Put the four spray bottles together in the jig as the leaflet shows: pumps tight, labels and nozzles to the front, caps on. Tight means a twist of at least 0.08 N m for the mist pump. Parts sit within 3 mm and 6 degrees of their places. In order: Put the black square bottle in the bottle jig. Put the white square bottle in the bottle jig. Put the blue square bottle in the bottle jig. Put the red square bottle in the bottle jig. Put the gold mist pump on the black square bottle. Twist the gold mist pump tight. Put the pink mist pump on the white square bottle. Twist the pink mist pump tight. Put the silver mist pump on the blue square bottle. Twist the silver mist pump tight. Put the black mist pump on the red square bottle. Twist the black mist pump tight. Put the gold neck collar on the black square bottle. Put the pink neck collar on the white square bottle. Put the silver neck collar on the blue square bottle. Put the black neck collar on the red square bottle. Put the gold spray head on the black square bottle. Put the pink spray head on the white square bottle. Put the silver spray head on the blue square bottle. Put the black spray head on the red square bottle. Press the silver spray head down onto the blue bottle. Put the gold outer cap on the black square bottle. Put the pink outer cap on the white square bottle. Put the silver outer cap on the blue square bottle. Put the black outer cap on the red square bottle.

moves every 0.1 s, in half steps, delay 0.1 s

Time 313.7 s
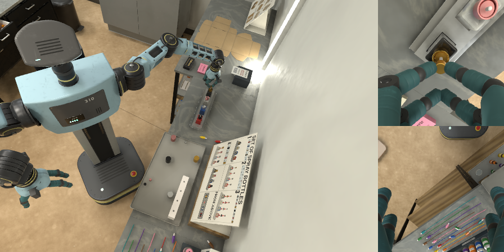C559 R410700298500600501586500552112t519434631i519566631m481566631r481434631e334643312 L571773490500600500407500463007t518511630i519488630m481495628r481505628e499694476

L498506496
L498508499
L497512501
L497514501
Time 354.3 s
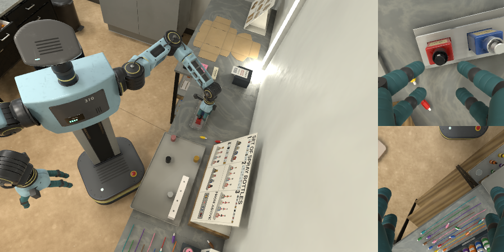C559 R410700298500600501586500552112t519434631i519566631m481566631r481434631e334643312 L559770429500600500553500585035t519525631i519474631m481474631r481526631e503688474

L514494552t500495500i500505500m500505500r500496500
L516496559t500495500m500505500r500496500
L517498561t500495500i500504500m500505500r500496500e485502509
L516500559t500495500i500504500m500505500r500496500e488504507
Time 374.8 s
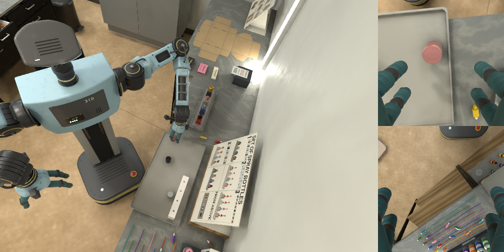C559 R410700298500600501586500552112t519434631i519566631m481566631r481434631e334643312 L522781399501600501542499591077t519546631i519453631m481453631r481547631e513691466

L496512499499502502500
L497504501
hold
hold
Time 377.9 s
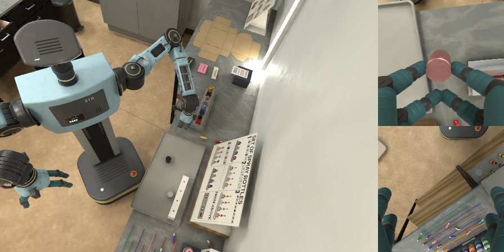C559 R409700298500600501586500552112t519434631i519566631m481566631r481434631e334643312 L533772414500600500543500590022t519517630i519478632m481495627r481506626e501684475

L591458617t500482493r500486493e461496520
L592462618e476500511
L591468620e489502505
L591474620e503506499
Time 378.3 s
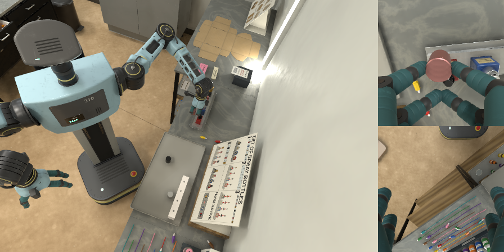C559 R410700298500600501586500552112t519434631i519566631m481566631r481434631e334643312 L549765433500600500543501590022t519517631i519478632m481495627r481506627e494683479

L592480618e513508494
L588488613i500531486m500513493e528510487
L577502601
L561512581
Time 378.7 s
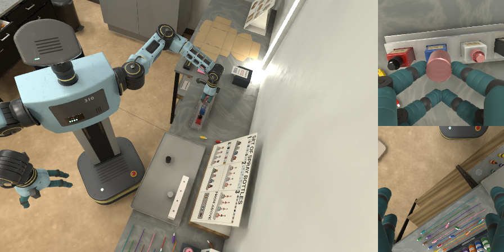C559 R410700298500600500586500552112t519434631i519566631m481566631r481434631e334643312 L564762453499600499543501590022t519517631i519478632m481495627r481506627e496685478

L540522552
L520524528t500483493i500530486m500512493r500488493
L507518512
hold
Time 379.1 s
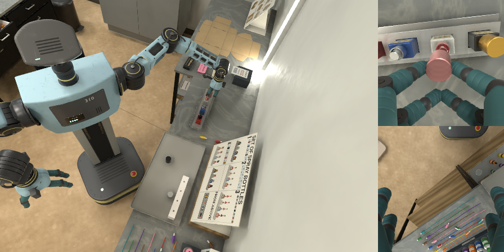C559 R410700298500600501586500552112t519434631i519566631m481566631r481434631e334643312 L572765464499600499543501590022t519517631i519478632m481495627r481506627e501686476

hold
hold
L493508503497500501500
L489516505496500502500
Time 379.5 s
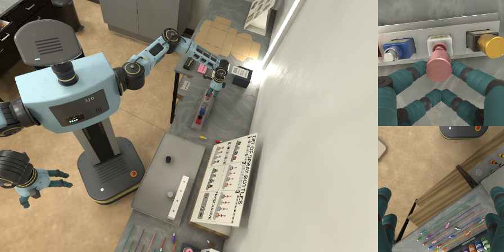C559 R410700298500600501586500552112t519434631i519566631m481566631r481434631e334643312 L573766464500600500543500590022t519517631i519478632m481495627r481506627e501687475

L488520507496500502500
L489518505
L493516503
L496514499
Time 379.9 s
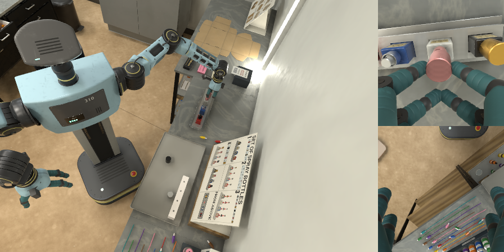C559 R410700298500600501586500552112t519434631i519566631m481566631r481434631e334643312 L572769465499600498543502590022t519517631i519478632m481495627r481506627e501687475

L497516501
L497518501
L497520501e504516498
L498520499e504516498
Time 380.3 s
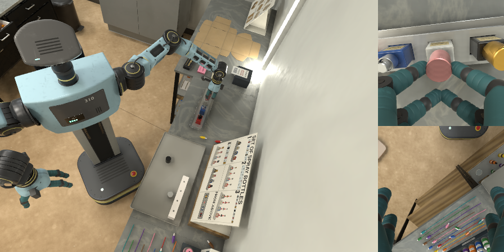C559 R410700298500600501586500552112t519434631i519566631m481566631r481434631e334643312 L571772465499600498543502590022t519517631i519478632m481495627r481506627e502688475

L498520499e505510496
L498518499
L497516501
L500516500t500482493i500531485m500513492r500487493
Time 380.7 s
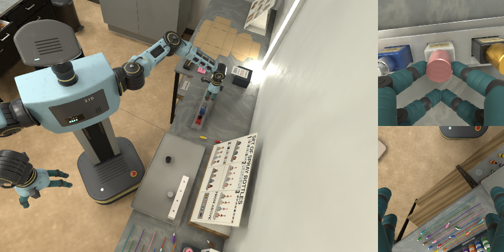C559 R409700298500600501586500552112t519434631i519566631m481566631r481434631e334643312 L571775465499600498543502590022t519517631i519479631m481495627r481506627e503690474

Lt500480492i500532484m500515491r500485492
L502514501
Lt500479492i500533484m500516491r500484491
hold
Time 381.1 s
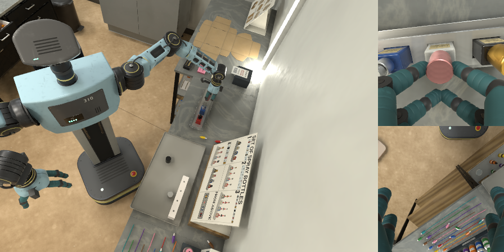C559 R409700298500600501586499552112t519434631i519566631m481566631r481434631e334643312 L571776465498600498543502590022t519518631i519479631m481495627r481506627e503690474

hold
L499504502
L499498502
L499492502
L500490500
L500490500
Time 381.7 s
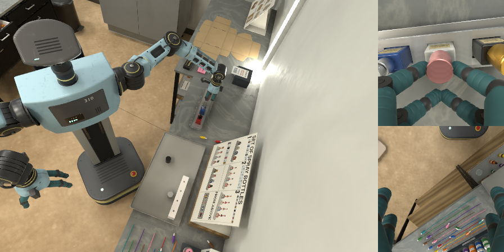C559 R409700298500600501586500552112t519434631i519566631m481566631r481434631e334643312 L571776465498600498543502590022t519518631i519479631m481495627r481506627e503690474

Lt500481492i500531485m500514492r500486492
hold
Li500530486m500513493r500487493
hold
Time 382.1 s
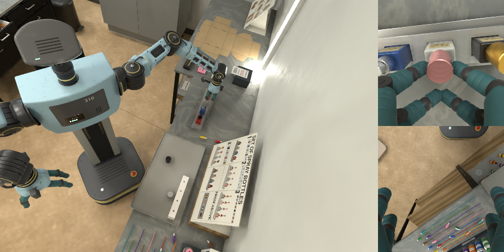C559 R410700298500600501586500552112t519434631i519566631m481566631r481434631e334643312 L571775465499600498543502590022t519518631i519479631m481495627r481506627e502689475

L497498501
hold
hold
L496496499
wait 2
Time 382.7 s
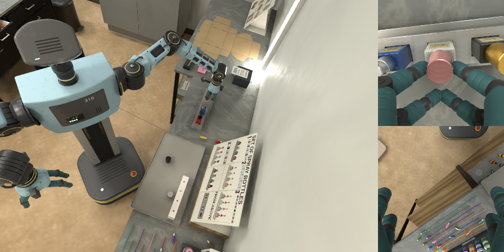C559 R410700298500600501586500552112t519434631i519566631m481566631r481434631e334643312 L571775465499600498543502590022t519518631i519479631m481495627r481506627e502689475

hold
L497502501
L497506501
hold
L498502499t499482493i501530486r500488493
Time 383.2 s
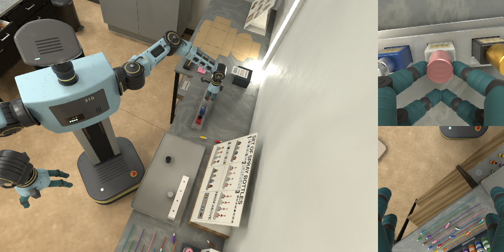C559 R410700298500600501586500552112t519434631i519566631m481566631r481434631e334643312 L571775465499600498543502590022t519518631i519479631m481495627r481506627e502689475

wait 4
L498500499
hold
hold
Lt500490497i500516495m500507497r500494497
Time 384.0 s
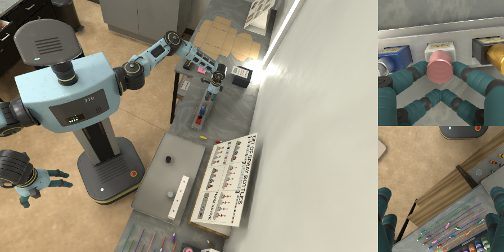C559 R410700298500600500586500552112t519434631i519566631m481566631r481434631e334643312 L571776465499600498543502590023t518518631i519479631m481495627r481506627e502689474

L498498499t500499500i500499500m500501500r500501500
Lt500502500i500498500m500498500r500502500
L498496499t500504500i500496500m500496500r500504500
L498486499501500498500t500510500i500491500m500485502r500513502
L497474498505500496500t500524499i500479499m500471503r500527503
L492460487505506496500t500524499i500477499m500466503r500533503
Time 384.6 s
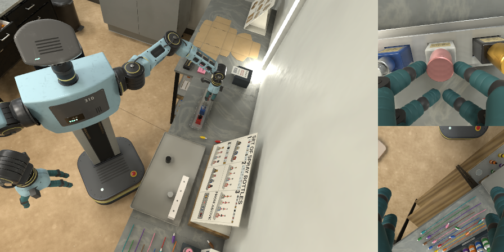C559 R410700298500600501586500552112t519434631i519566631m481566631r481434631e334643312 L571775465499600498543502590033t518523631i519474631m481489628r481512628e502689475

L484452470502518497500t500516500i500485500m500474502r500526502e478488515
L470454437500536500500t500506500i500493500m500484500e476486511
L457460405500554500500r500507500e482486510
L444468377500570500500e489486505
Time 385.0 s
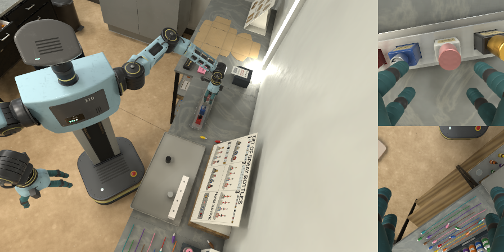C559 R410700298500600501586500552112t519434631i519566631m481566631r481434631e334643312 L569768460501600500551499586076t518546631i519454631m481457631r481543631e499686477

L438474361499580502500r500502500e500490500
L434480353499584502500e515496491
L433484351499586502500e527496484
L433490348499586502500e544500474
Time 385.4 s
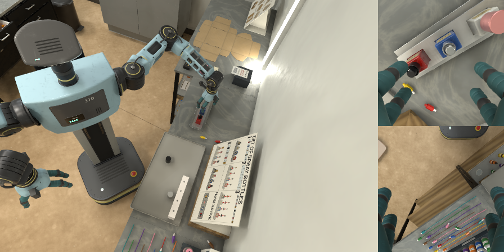C559 R410700298500600500586500552112t519434631i519566631m481566631r481434631e334643312 L560763438501600500582499557076t518546631i519454631m481454631r481546631e498684477

L433492348499586502500e556504463
L433494348499586502500e564508454
L433496348499586502500e573514443
L432500349499586502500
